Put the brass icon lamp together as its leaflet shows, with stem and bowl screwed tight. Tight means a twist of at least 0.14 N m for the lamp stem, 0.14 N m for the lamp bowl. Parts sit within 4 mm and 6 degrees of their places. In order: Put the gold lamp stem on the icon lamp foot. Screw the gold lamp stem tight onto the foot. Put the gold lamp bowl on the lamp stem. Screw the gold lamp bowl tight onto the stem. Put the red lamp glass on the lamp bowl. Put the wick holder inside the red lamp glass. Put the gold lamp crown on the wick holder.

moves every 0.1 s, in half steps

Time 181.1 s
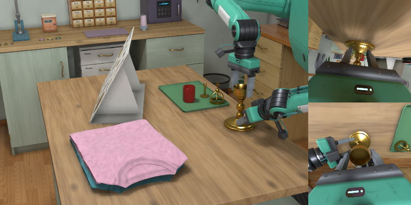C522 R573630587500600500453500588068e567561678 L576654581467561573409500459045e652579483

R502500500500392500500
R502498500500392500500
R500498502500392502500
R500500502500390502500
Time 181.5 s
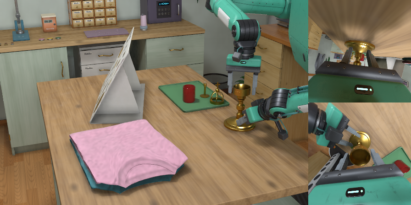C522 R573630586500600500404500529068e566564679 L576654581467561573409500459045e652579483

R502500502500392500500
R500500500500402500500
R500500498500412500500
R502500500500434500500
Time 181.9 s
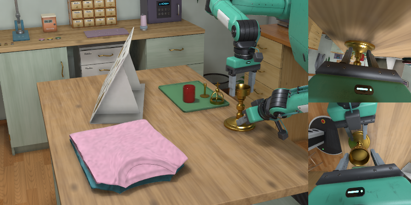C522 R573630586500600500414499449068e566567679 L576654581467561573409500459045e652579483

R502500502500454500500
R502500502500476500500
hold
hold
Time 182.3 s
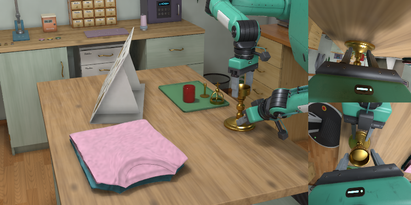C522 R573630586500600500427500431068e565567679 L576654581467561573409500459045e652579483

hold
R500498502500500500494
hold
hold
R502500500500500500494
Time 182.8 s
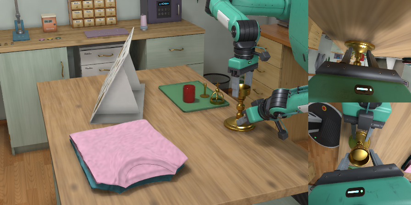C522 R573630586500600500427500431058e565567679 L576654581467561573409500459045e652579483

hold
R500500500500500500494
hold
hold
R502500502
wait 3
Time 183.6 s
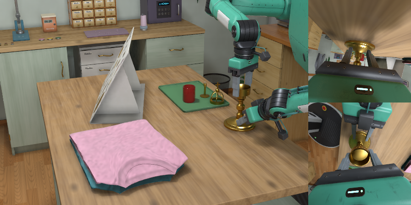C522 R573630587500600500427500431058e565567679 L576654581467560573409500459045e652579483

R502500502500508500500
R502500502500520500500
R500500502500528500500
R500498502500532500500
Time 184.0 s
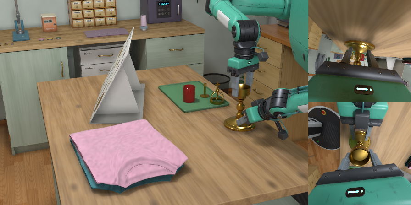C522 R573630587500600500421500438058e565567679 L576654581467560573409500459045e652579483

R502498502500532500500
R502498502500532500500
R502498502500532500500
R502498502500530500500
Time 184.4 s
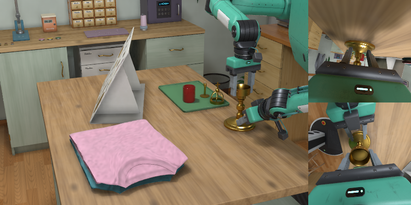C522 R573630587500600500408500461058e566566679 L576654581467560573409500459045e652579483

R502498500500530500500
R502498500500532500500
R502498500500532500500
R502498500500530500500
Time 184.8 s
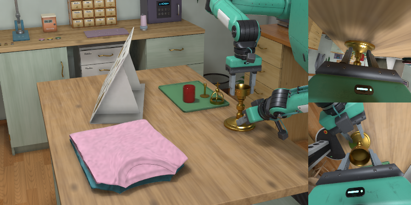C522 R573630587500600500401500483058e566565679 L576654581467561573409500459045e652579483

R502498500500530500500
R502498502500532500500
R502498502500532500500
R502498500500530500500
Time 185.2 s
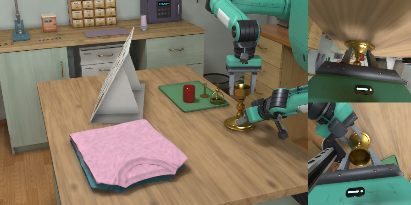C522 R573630587500600500400500507058e566565679 L576654581467561573409500459045e652579483

R502498500500530500500
R502498500500532500500
R502498500500524500500
hold
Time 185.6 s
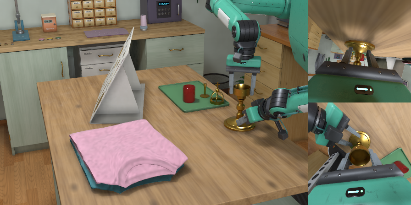C522 R573630587500600500404500528058e566564678 L576654581467561573409500459045e653579483

hold
R502498502500506500500
R502500502500534500500
R502500500500564500500
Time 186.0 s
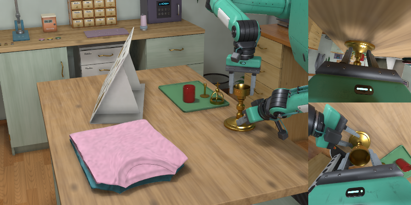C522 R573630587500600500408500538058e566563678 L576654581467561573409500459045e652579483

R502500500500578500500
R502500500498580500500
R500498502498582500500
R500498502500582500500
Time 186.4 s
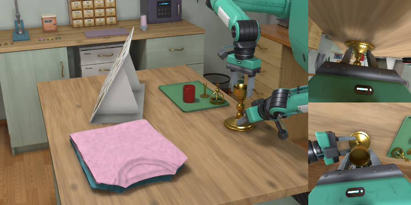C522 R573630587500600500445500583058e567561678 L576654581467561573409500459045e652579483

R500498502500582500500
R502498502500582500500
R502498502500580500500
R502498502500580500500
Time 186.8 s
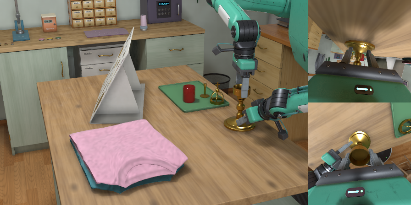C522 R573630587500600500494500600058e567558678 L576654581467560573409500459045e652579483

R502498502500582502500
R502498502500582502500
R502498500500582500500
R502498500498582500500
